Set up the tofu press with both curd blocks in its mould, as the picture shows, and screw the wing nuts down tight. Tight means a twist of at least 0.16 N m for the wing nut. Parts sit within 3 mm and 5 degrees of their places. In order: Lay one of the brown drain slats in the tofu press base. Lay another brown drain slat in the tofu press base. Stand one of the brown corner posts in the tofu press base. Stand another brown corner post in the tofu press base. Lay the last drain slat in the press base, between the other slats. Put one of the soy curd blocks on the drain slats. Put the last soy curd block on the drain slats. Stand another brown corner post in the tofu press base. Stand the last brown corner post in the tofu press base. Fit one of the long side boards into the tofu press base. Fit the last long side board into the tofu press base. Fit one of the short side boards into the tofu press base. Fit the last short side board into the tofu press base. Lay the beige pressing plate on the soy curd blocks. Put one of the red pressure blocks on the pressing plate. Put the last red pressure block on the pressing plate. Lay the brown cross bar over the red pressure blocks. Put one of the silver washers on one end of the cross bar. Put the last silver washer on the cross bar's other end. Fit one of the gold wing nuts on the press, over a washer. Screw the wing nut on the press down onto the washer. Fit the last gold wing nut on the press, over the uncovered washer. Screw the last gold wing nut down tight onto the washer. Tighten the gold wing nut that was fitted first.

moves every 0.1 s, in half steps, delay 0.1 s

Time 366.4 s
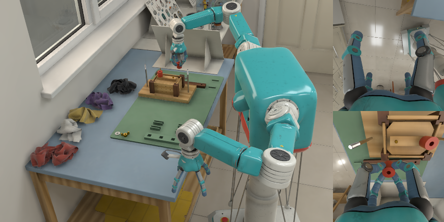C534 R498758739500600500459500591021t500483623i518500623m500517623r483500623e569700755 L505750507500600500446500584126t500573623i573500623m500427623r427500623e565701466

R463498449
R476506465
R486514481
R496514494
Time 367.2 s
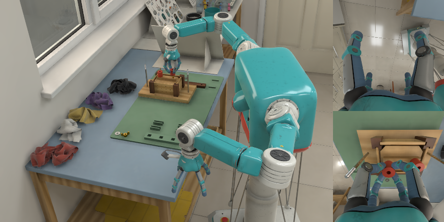C534 R492763731500600500458500591021t500483623i518500623m500517623r483500623e561710754 L505750507500600500446500584126t500573623i573500623m500427623r427500623e565701466

R502502501
R502502501
R502502501
hold
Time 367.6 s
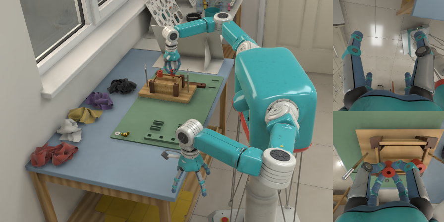C534 R492764731500600500458500591021t500483623i518500623m500517623r483500623e561710754 L505750507500600500446500584126t500573623i573500623m500427623r427500623e565701466

Rm500479489
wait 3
R502498501
R503500503
hold
hold
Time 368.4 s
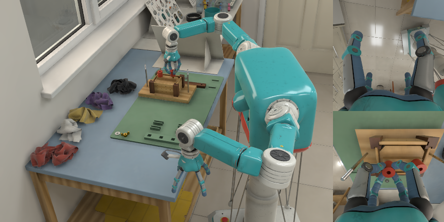C534 R492765732500600500458500591021t500483623i518500623m500517623r483500623e561710755 L505750507500600500446500584126t500573623i573500623m500427623r427500623e565701466

R501498498
R500500500
R500502500
R502502501
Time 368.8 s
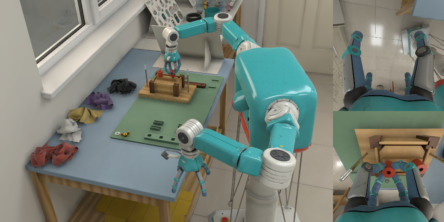C534 R492766732500600500458500591021t500483623i518500623m500517623r483500623e561710755 L505750507500600500446500584126t500573623i573500623m500427623r427500623e565701466

hold
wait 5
R501498498
hold
R501500498
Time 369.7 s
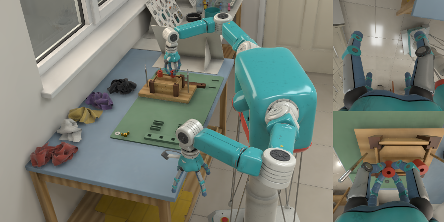C534 R492766732500600500458500591021t500483623i518500623m500517623r483500623e561710755 L505750507500600500446500584126t500573623i573500623m500427623r427500623e565701466

R503502499
R504504502
R502504501
R502502501
